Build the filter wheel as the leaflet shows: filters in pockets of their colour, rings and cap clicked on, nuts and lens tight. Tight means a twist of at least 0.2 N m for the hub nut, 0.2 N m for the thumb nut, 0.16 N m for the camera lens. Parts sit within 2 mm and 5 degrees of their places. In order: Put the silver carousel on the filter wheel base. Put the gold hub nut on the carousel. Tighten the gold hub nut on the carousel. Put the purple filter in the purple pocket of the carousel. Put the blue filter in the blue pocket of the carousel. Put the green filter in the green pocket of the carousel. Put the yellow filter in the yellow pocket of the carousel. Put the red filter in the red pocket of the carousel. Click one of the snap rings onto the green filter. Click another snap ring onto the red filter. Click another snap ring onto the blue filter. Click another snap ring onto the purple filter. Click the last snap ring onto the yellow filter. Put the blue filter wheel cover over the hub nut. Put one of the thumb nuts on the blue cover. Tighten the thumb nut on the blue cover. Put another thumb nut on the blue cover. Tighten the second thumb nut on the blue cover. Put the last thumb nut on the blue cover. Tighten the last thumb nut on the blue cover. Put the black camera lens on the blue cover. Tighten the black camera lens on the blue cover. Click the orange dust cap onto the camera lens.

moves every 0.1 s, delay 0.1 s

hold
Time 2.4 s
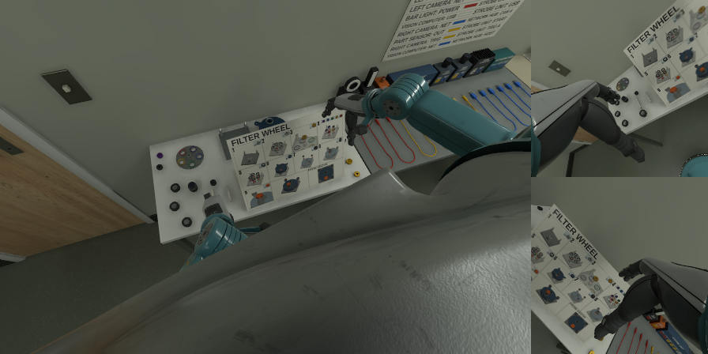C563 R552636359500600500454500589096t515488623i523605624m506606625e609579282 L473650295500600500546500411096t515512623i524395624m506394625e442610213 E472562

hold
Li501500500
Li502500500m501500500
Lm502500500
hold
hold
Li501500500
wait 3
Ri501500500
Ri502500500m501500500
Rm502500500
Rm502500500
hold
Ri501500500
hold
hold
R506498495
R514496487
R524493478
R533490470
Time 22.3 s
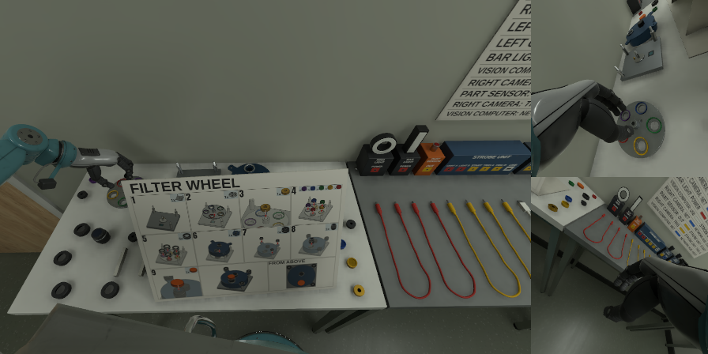C552 R618633230500600500519500598044t515517624i524576626m507577625e565581156 L394639355500600500422500437031t515476625i523430626m506430625e382573274 E510552

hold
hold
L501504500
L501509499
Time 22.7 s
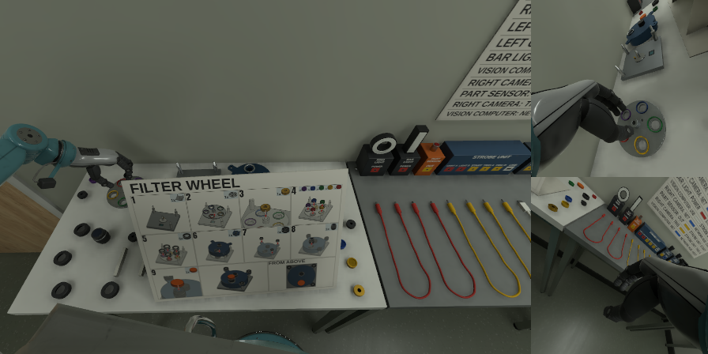C552 R618633230500600500519500598044t515517624i524576626m507577625e565581156 L394639355500600500422500437031t515476625i523430626m506430625e382573275 E510552

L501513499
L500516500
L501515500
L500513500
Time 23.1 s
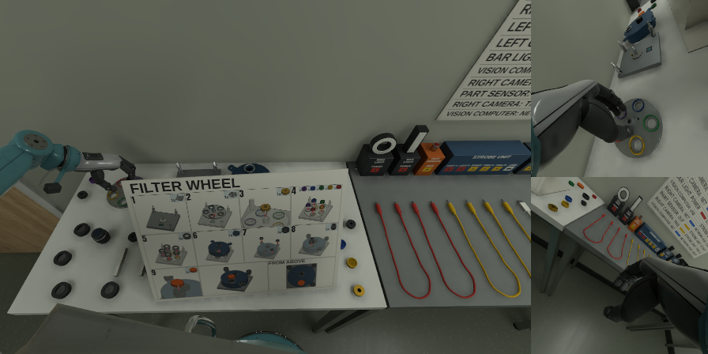C552 R618633230500600500519500598044t515517624i524576626m507577625e565581157 L394645355500600499422500437031t515476625i523430626m506430625e384576276 E510552

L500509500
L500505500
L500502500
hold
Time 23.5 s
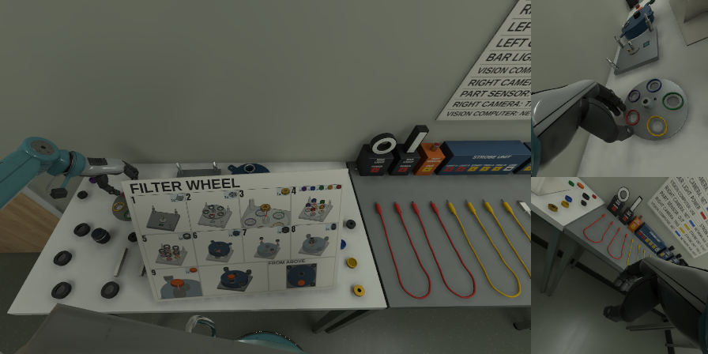C552 R618633230500600500519500598044t515517624i524576626m507577625e565581156 L394649355500600499422500437032t515476625i523430626m506430625e386578277 E510552

hold
L500495500
L500489500
L500483500
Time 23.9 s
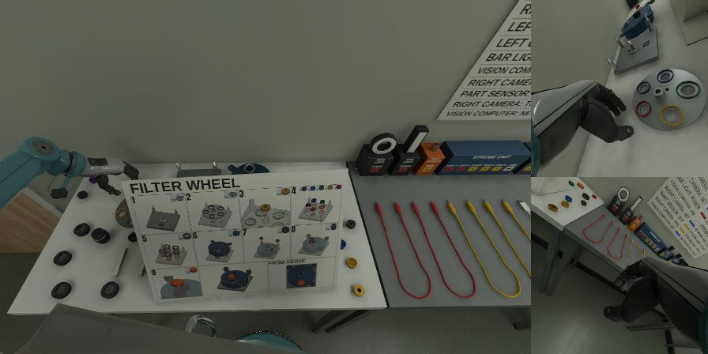C552 R618633230500600500519500598044t515517624i524576626m507577625e565581156 L394648355500600500422500437032t515476625i523430626m506430625e386578276 E510552

L500480500
L500484500
L500489500
L500494500
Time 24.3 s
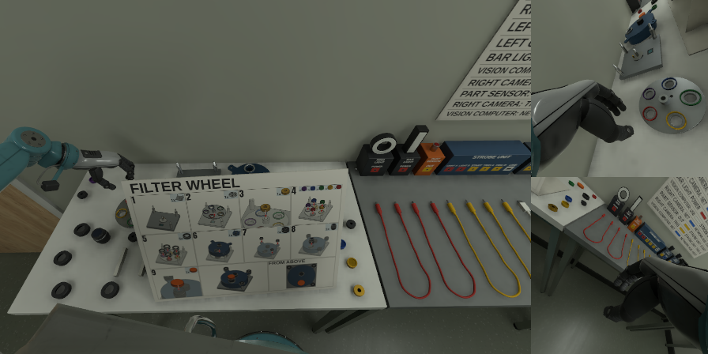C552 R618633230500600500519500598044t515517624i524576626m507577625e565581157 L394641355500600500422499437032t515476625i523430626m506430625e383574275 E510552

hold
hold
hold
L506499493
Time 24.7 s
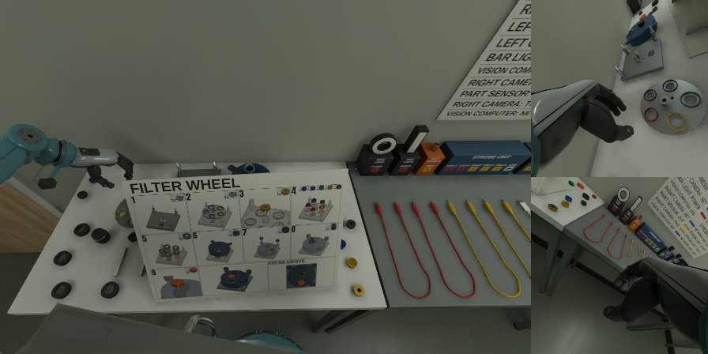C552 R618633230500600500519500598044t515517624i524576626m507577625e565581156 L394639355500600500422500437032t515476625i523430626m506430625e382574274 E510552

L512497484e486491481
L519494474501500500500e479482474
L524493468
L523497471
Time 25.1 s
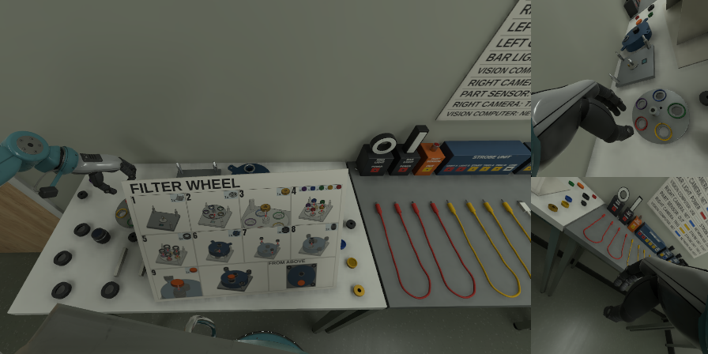C552 R618633230500600500519500598044t515517624i524576626m507577625e565581157 L400638347499600500422500437032t515476625i523430626m506430625e377570268 E510552

L518501478
L510505488
L504508496
hold
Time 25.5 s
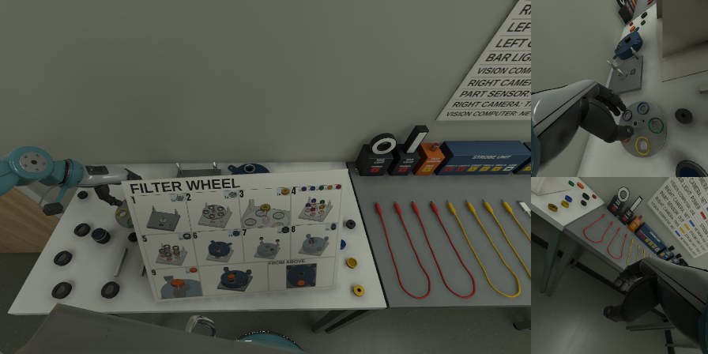C552 R618633230500600500519500598044t515517624i524576626m507577625e565581157 L406639339500600500422500437032t515476625i523430626m506430625e372563261 E510552

L500502500
hold
hold
L499504500
L499509500
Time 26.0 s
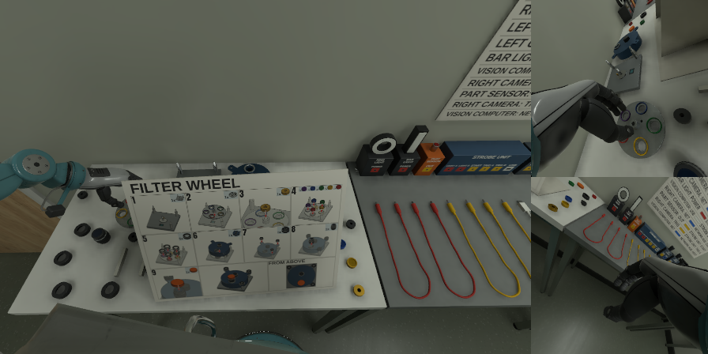C552 R618633230500600500519500598044t515517624i524576626m507577625e565581157 L407640339500600500422500437032t515476625i523430626m506430625e372565261 E510552

L500514500
L500516500
L500515500
L500513500
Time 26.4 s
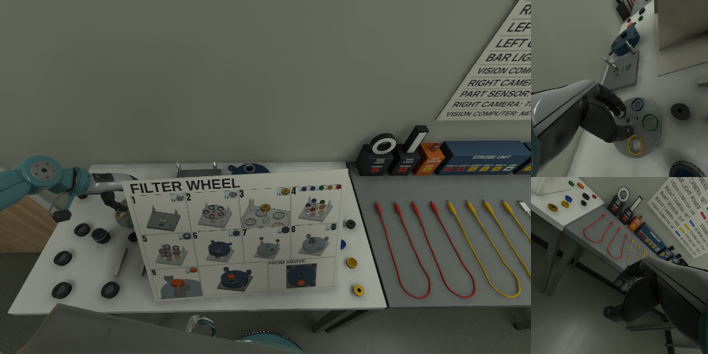C552 R618633230500600500519500598044t515517624i524576626m507577625e565581157 L406646339500600500422500437032t515476625i523430626m506430625e374569261 E510552

L500509500
L500505500
hold
hold
Lt499501500
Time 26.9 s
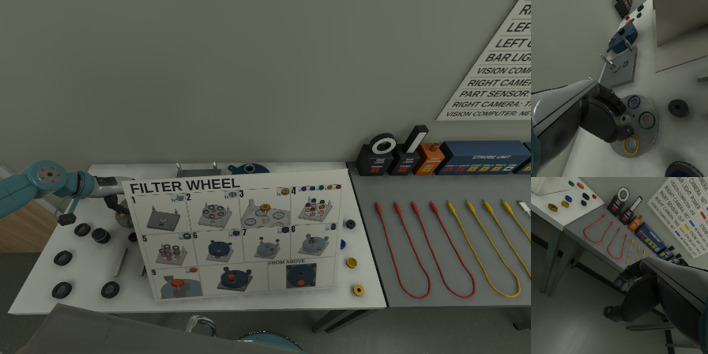C552 R618633230500600500519500598044t515517624i524576626m507577625e565581157 L406649339500600500422500437032t516476625i523430626m506430625e375572262 E510552

L500502500e497493504
Le495485509
Le495483510
Le497485509
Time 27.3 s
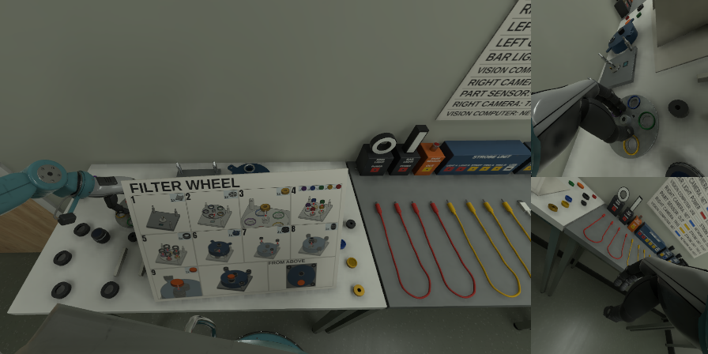C552 R618633230500600500519500598044t515517624i524576626m507577625e565581157 L407648339500600500422500437032t515477624i523430626m506430625e374568264 E510552

Le498487508
L499502500e499488508
Le499489508
Le499490507
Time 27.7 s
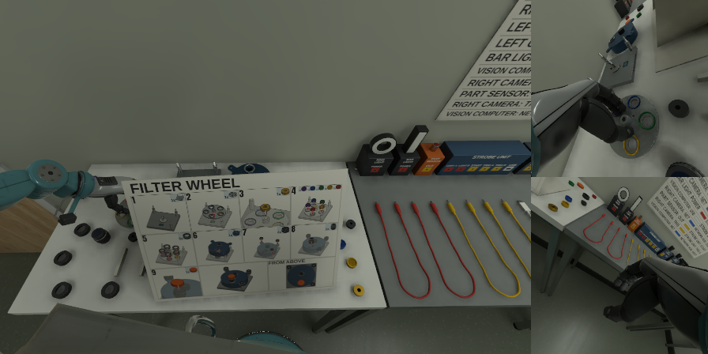C552 R618633230500600500519500598044t515517624i524576626m507577625e565581157 L407649339500600500422500437032t515477624i523430626m506430625e373562268 E510552

Le500491507
Le500492506
Le500492505
Lt498500500e501494507
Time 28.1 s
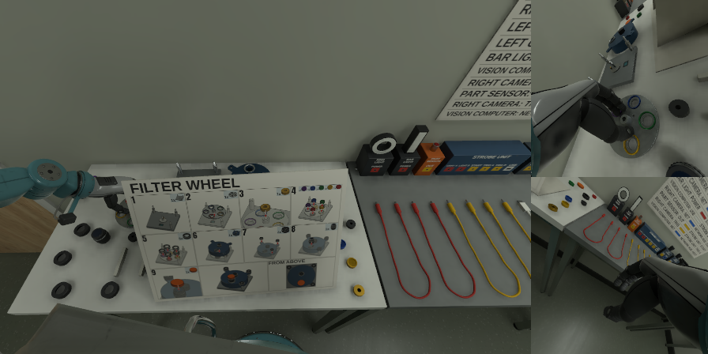C552 R618633230500600500519500598044t515517624i524576626m507577625e565581157 L407648339500600500422500437032t516477624i523430626m506430625e373558271 E510552

Le501492506
Le501493506
Le501493506
Le502493507
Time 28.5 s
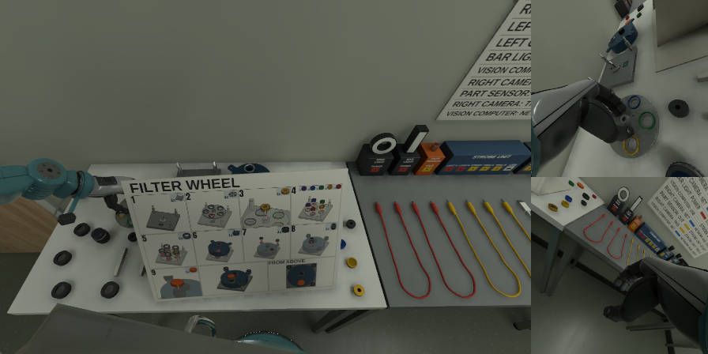C552 R618633230500600500519500598044t515517624i524576626m507577625e565581157 L407648339500600500422500437032t515477624i523430626m506430625e373554273 E510552

hold
L499502500
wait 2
Lt500497500i500504500m500503500
Lt500495500i500506500m500504500
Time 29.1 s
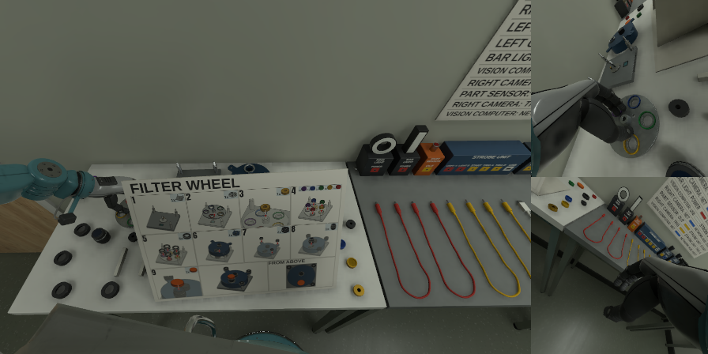C552 R618633230500600500519500598044t515517624i524576626m507577625e565581157 L406649339500600500422500437032t515476624i523430626m506430625e374553275 E510552

Li500506500m500504500
Lt500495500i500506500m500504500
Lt500495500i500506500m500504501
Lt500499500i500506500m500504501
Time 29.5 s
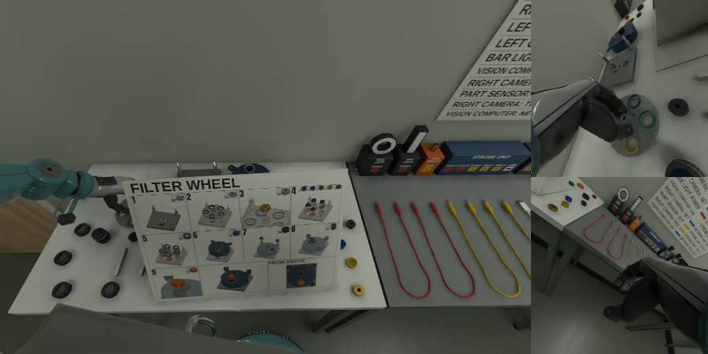C552 R618633230500600500519500598044t515517624i524576626m507577625e565581157 L406649339500600500422500437025t515474625i523436626m506434625e374553275 E510552

Li500506500m500505500
Li500501500m500506500
Li500500499m500506499
Lm500506500
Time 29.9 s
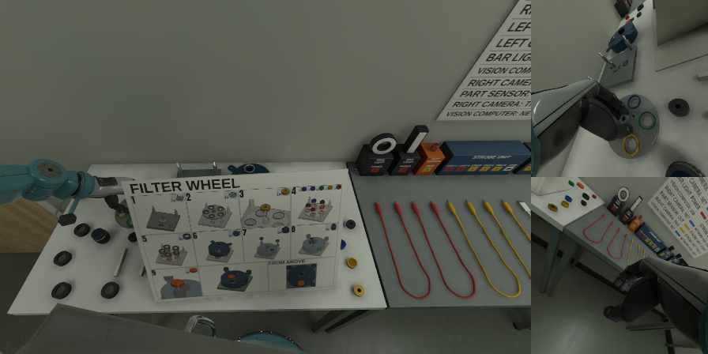C552 R618633230500600500519500598044t515517624i524576626m507577625e565581156 L406649339500600500422500437018t515473625i524441626m506439626e374553275 E510552

Lm500506500
Lt500494499i500503500m500502499
Lt501487497i499506499m500503497
Lt502481494i499509497m500505495
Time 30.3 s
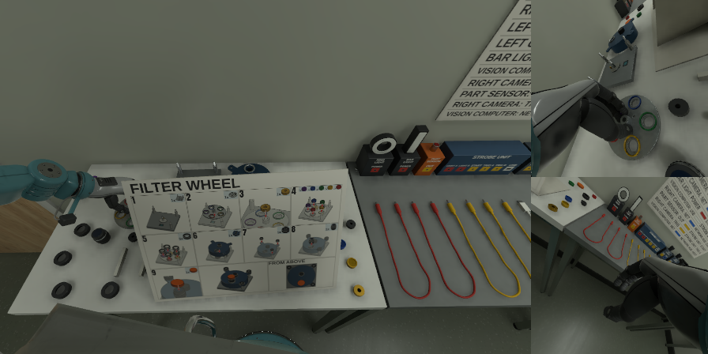C552 R618633230500600500519500598044t515517624i524576626m507577625e565581156 L406649339500600500422500437015t515473625i524441625m506445626e374553275 E510552

L500498500t501488497i499506498m500504498
L501491501500499500500i499508497m500504498
L501482503500498500500m500503500
L502470509500495500500t501489497i498510497
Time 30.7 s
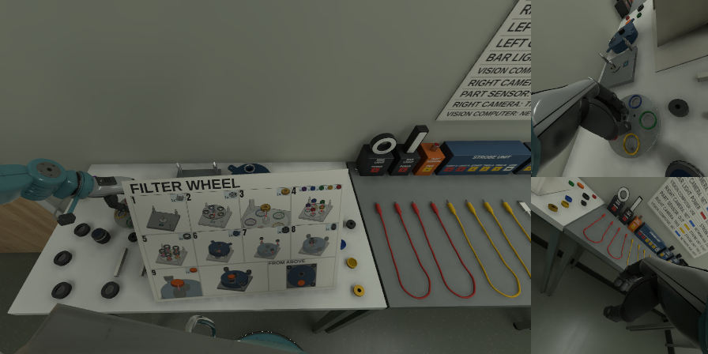C552 R618633230500600500519500598044t515517624i524576626m507577625e565581156 L407648339500600500423500437008t515467624i524442625m506447623e373552274 E510552

L503459515500492500500t501488497m499503499
L506452523500488499500t502486495i497510496m499504498
L508449528500484499500t502484495i497511496m499505498
L510448529499480500500
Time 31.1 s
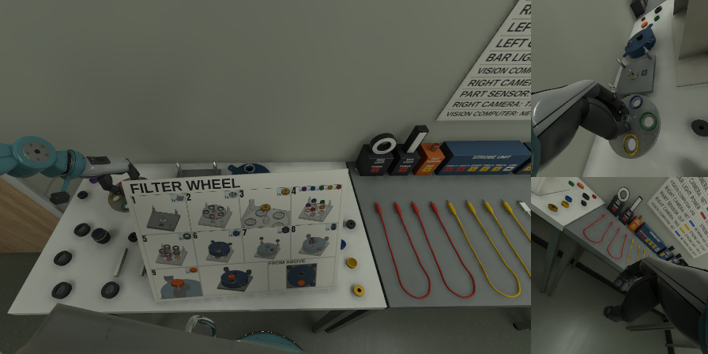C552 R618633230500600500519500598044t515517624i524576626m507577625e565581157 L408632345500600500430500428007t515467624i525443626m506448624e371546272 E510552

L512448526499477500500t503484495i497513495
L514450520500474500500i497514495
L514453515500471500500
L515459510500468500500
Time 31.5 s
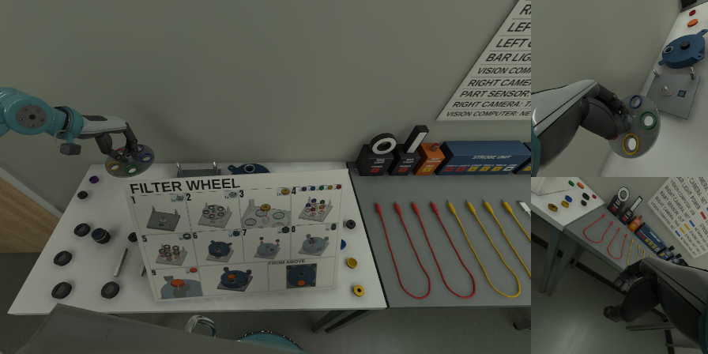C552 R618633230500600500519500598044t515517624i524576626m507577625e565581156 L413610356500600500457500410006t515467624i524442626m506449624e371541273 E510552

L517467507500466500500e506492514
L517476504501465500500e510492520
L517484501501465500500e514494525
L517492498500465500500
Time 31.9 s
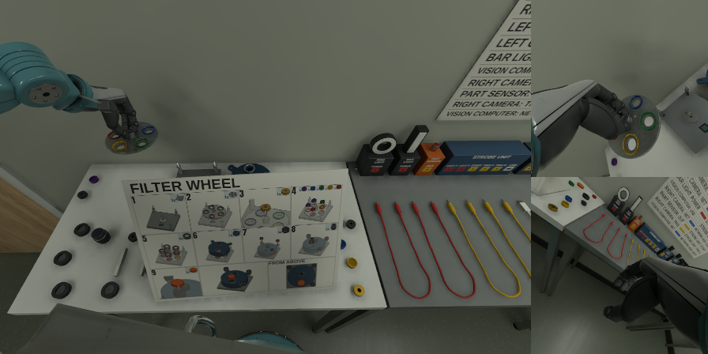C552 R618633230500600500519500598044t515517624i524576626m507577625e565581156 L420595359500600500504500400006t515467624i524442626m506449624e374538278 E510552

L518499496499465499500
L518507494499465500500i497515494m500502499
L519515491499465500500
L519525491500466500500
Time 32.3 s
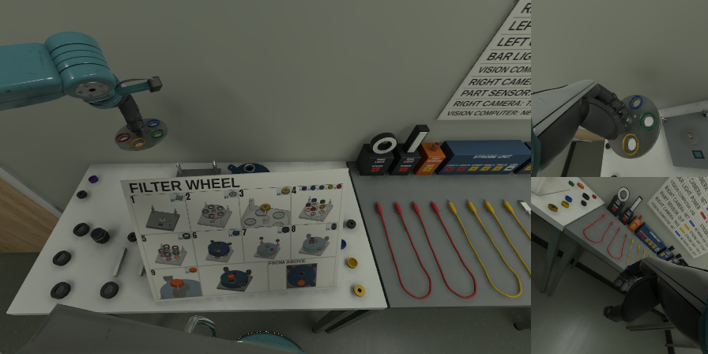C552 R618632230500600500519500598044t515517624i524576626m507577625e565581156 L427594357500600500553500415006t515467624i525443626m506449624e382537290 E510552

L520534492500467500500
L521540497499468500500e540518530
L523543501499469500500e543521527
L523545504500469500500e546526523
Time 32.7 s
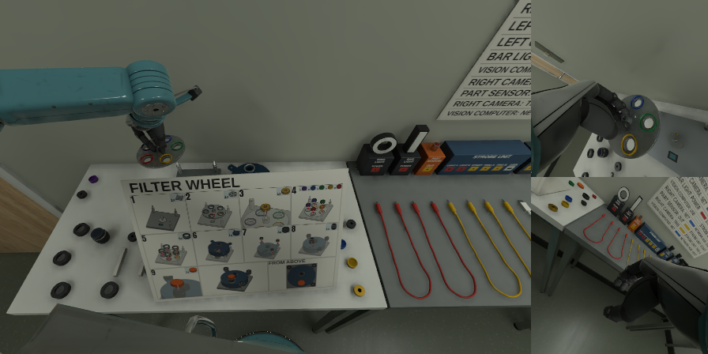C552 R618632230500600500519500598044t515517624i524576626m507577625e565581156 L436607354501600500587499450006t514467624i526443626m506449624e397543303 E510552

L522545505500471500500
L518540505500476500500t504483495i495515494m500501500
L514534504500482500500
L509524503501489500500
